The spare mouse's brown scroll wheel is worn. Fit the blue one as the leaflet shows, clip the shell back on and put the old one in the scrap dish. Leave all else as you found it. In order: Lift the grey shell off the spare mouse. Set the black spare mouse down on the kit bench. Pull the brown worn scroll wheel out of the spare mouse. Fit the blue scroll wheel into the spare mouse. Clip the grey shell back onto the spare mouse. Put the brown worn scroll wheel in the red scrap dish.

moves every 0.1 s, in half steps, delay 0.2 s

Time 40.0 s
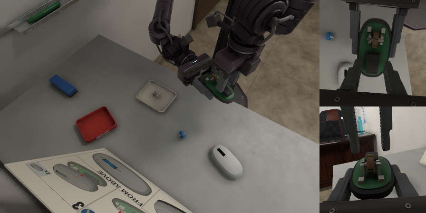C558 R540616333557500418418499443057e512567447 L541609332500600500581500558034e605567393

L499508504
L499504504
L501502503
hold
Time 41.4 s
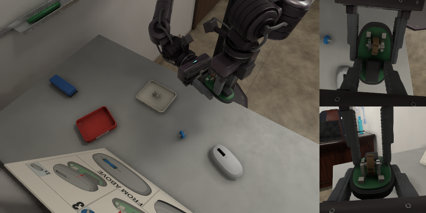C558 R540616333557500418418499443057e512567447 L540612333500600500582500557034e606567392

L501500503
L502500501
L502502501
hold
hold
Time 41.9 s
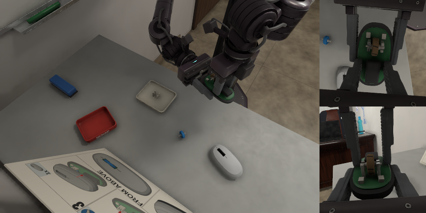C558 R540616333557501418418499443057e512567447 L540613333500600500582500557034e606567392

L501502503
hold
R502498501 L501498503
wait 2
R501498503
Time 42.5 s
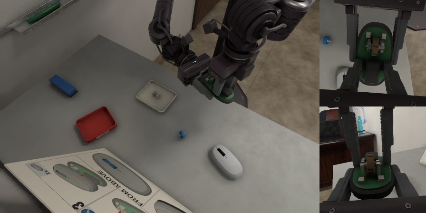C558 R540616333557500418418499443057e512567447 L540613333500600500582500557034e606567392

hold
hold
L502500501500500500466
hold
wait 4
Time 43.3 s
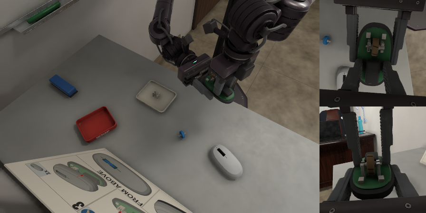C558 R540616333557501418418499443057e512567447 L540613333500600500582500557021e606567392

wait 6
R501498503500500500514
R501498503500500500509
hold
hold
hold
hold
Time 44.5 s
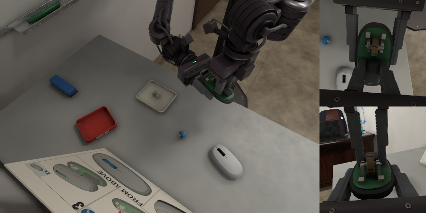C558 R540616333557501418418499443066e512567447 L540613333500600500582500557021e606567392

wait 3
R499494504
R497490508
R495484511
R493478514
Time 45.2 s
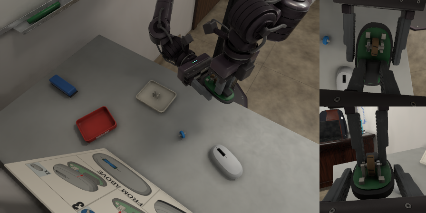C558 R540616333557501418418499443066e512567449 L540613333500600500582500557021e606567392

R492472516
R491470518
R492474516
R494476513
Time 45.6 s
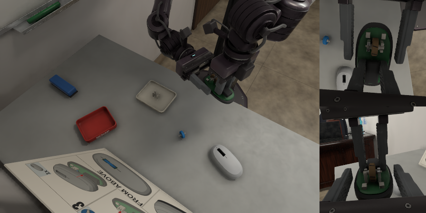C558 R538610337557501418418499443066e513568455 L540613333500600500582500557021e606567392

R496482509
R498488506
hold
hold
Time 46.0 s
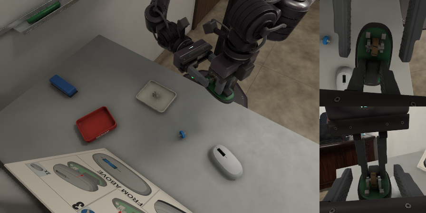C558 R537607338557501418418500443066e514568459 L540613333500600500582500557021e606568392

R501498503500500500460
R502496501500500500460
R500496500500500500460
R500494500500500500460
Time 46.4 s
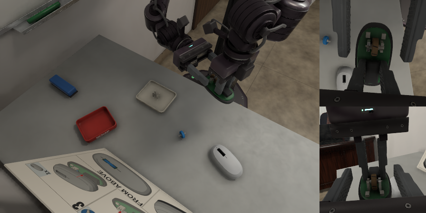C558 R536606338557501418418500443061e514568459 L540613333500600500582500557021e606568392

R499496502500500500460
R499498502500500500468
hold
hold
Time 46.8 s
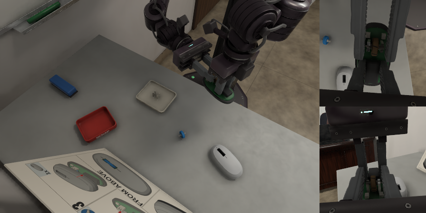C558 R536605338557501418418500443024e514568459 L540613333500600500582500557021e606568392

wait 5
L501500503
hold
L502502501
L502502501
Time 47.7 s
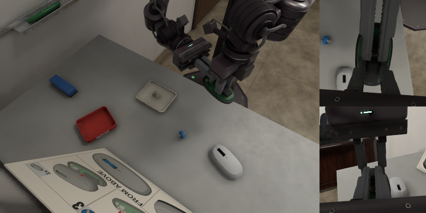C558 R536605338557501418418500443007e514568459 L540613333500600500582500557021e606568392

L502502501
L501502503
L501502503
L502502501
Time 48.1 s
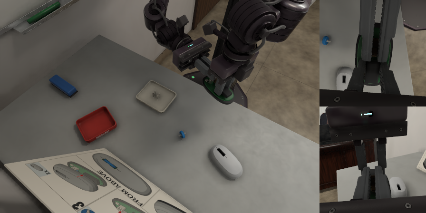C558 R536605338557501418418500443007e514568459 L540614333500600500582500557021e607568391

L502502501
L501502503
L501502503
L502502501
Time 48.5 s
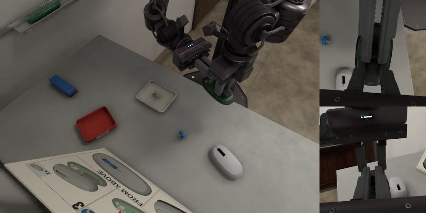C558 R536605338557501418418500443007e514568459 L540615333500600500582500557021e607568391

L502504501
L501506503
L501506503
L502506501
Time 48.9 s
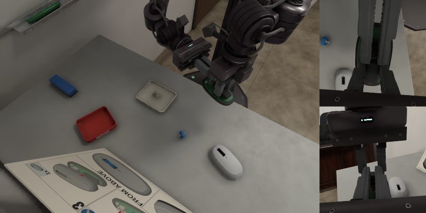C558 R536605338557501418418500443007e514568459 L540616333500600500582500557021e607568391

L502508501
L499508502
L499506502
L502502501
